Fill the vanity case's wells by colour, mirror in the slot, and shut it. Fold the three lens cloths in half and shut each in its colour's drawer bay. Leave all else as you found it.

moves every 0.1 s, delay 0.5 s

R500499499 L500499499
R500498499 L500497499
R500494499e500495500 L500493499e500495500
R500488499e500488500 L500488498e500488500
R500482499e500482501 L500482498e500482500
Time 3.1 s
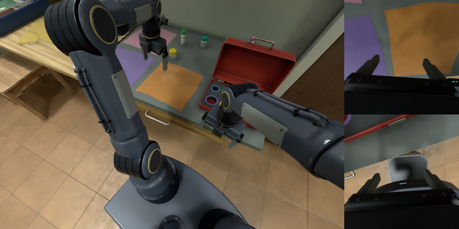C558 R542631306500600500579500438110e556532240 L480618390500600500579500439110e461539317 E539558

R500479498e500479500 L500477499e500479500
R500474498e501478498 L500472499e500478500
R500473499e501478498 L501473499e500478500
R500477499e500479500 L501477499e500479500
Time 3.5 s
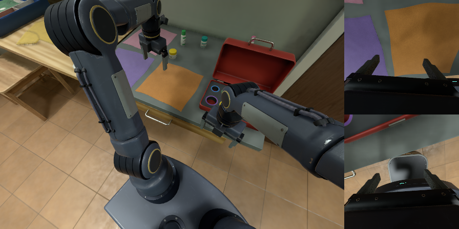C558 R542631306500600500579500438110e556532240 L480618391500600500579500438110e461540317 E539558

R501478499e500479501 L500478499e500479501
R500478499e500479500 L500478499e500479500
R500477499e500478500 L500476498e500478500
R500478499e499478501 L500477499e500478500
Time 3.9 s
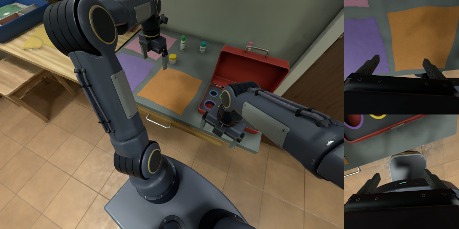C558 R542630306500600500579500438110e556531240 L480616390500600500579500438110e461539317 E539558

R500479499e500478501 L500478499e500478500
R500478499e500478500 L500478499e501478500
R500477499e500478500 L500476498e500478500
R500479498e500479500 L500479498e500479500
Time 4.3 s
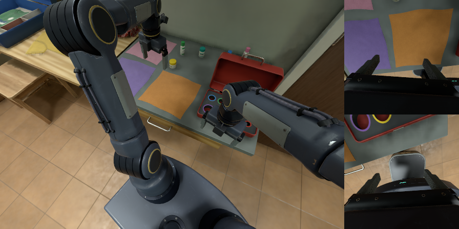C558 R542629306500600500579500438110e556531239 L480616390500600500579500438110e461539317 E539558

R500479498e500479500 L500479499e500479501
R501478499e500479500 L501478499e500479501
R501478499e500478500 L501477499e500478500
R500477499e500478500 L500477498e500478500
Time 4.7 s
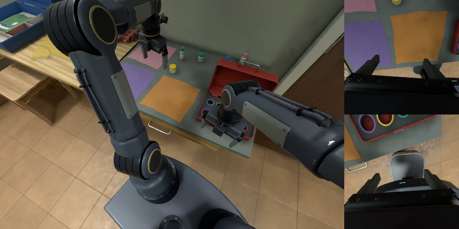C558 R542630306500600500579500438110e556532240 L480616391500600500579500438110e461540317 E539558

R500478498e500479500 L500478498e500479500
R500479499e500479501 L500478499e500479500
R500482499e499479502 L500480499e501479501
R500485499e498479504 L500484499e501479502
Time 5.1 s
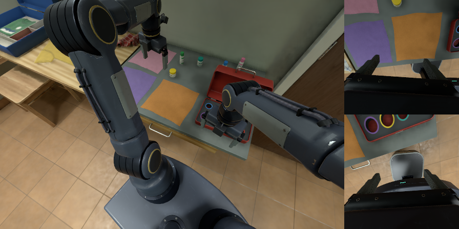C558 R542629306500600500579500438110e556532239 L481616390500600500579500438110e461540317 E539558

R500490498e499486502 L500490498e500486501
hold
hold
hold
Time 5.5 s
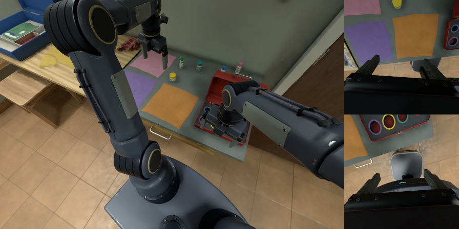C558 R542630306500600500579500438110e556532240 L480617391500600500579500438110e461540317 E539558

hold
hold
E496499
E476493
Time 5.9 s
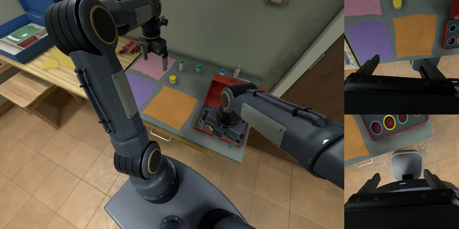C558 R542632306500600500579500438110e556531241 L480619390500600499579500438110e461539317 E539558

E445484
E415476
E400472
E408474
E437482
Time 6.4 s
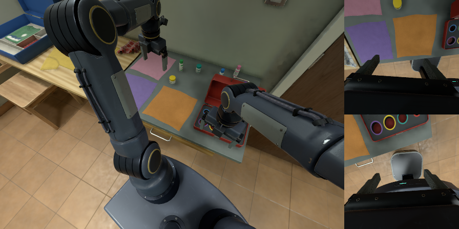C558 R541631306500600500579500439110e556532241 L479618390500600500579500439110e460539317 E538558

hold
hold
hold
hold
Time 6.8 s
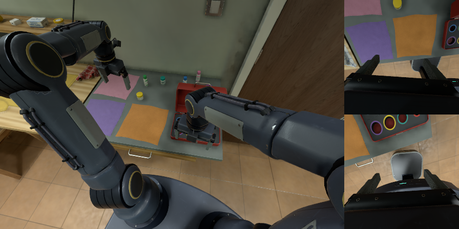C552 R511633314500600500596500472110e549534258 L423620369500600500596500472110e432541294 E517552

hold
hold
E499500
E487499
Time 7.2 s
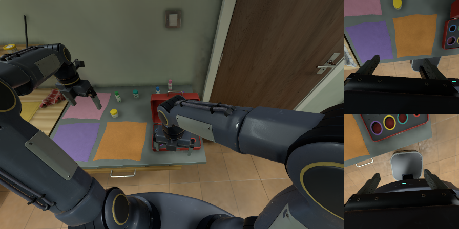C550 R502634314500600500599500483110e545534263 L407621359500600499599500484110e425541285 E510550

E463498
E432496
E399494
E371492
E350490
E339490
E338490
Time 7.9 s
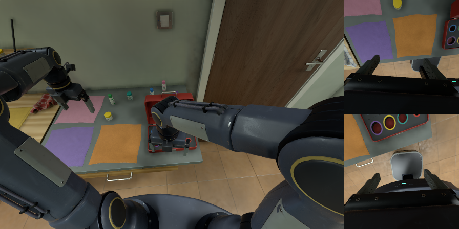C550 R495634314500600500600500491110e543534266 L398621351500600499600500491110e421542279 E506550

E348491
E370492
E397493
E432495
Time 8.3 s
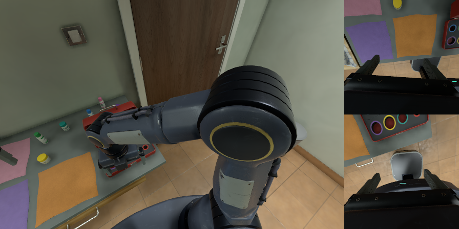C548 R449635294500600500587500550110e515535282 L347622269500600499587500550110e408542224 E471548

hold
hold
hold
hold
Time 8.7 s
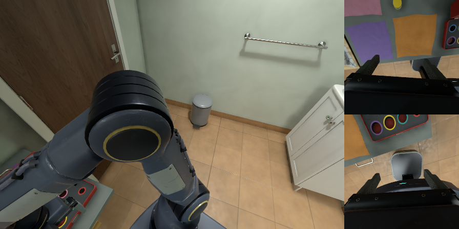C546 R423636257500600500549500587110e486536281 L349622184500600500549500587110e424543176 E440546

hold
hold
hold
E509502
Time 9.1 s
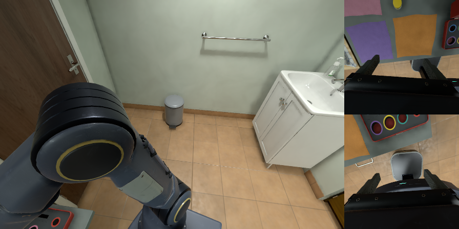C545 R420636243500600500533500594110e477536277 L359623158500600500533500594110e434543163 E430545

E533506
E566512
E600518
E627523
E640526
E639526
E621522
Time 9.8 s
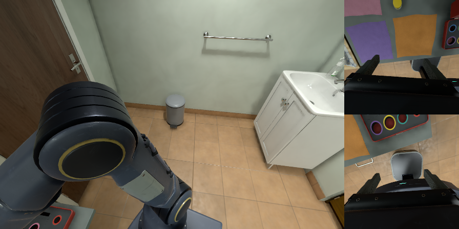C546 R421636248500600500539500592110e480536279 L355622167500600500539500592110e431543167 E434546

E591517
hold
hold
hold
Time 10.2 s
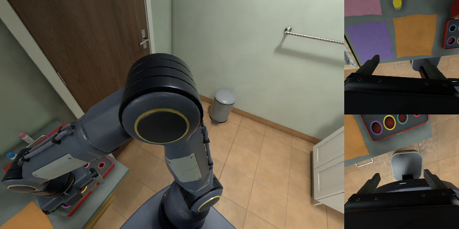C550 R436634281500600500574500567110e503534284 L342621235500600500574500568110e411541204 E458550

hold
hold
hold
hold
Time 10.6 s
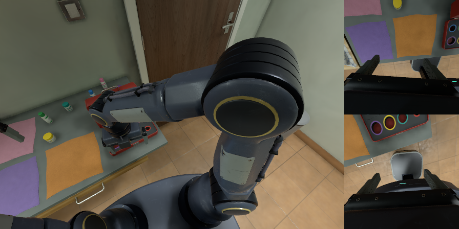C555 R464632306500600500595500530110e526533280 L359619303500600499595500530110e409540246 E483555

hold
B500497504
B501492510
B501487517
B502482523
B502478529
B503472536
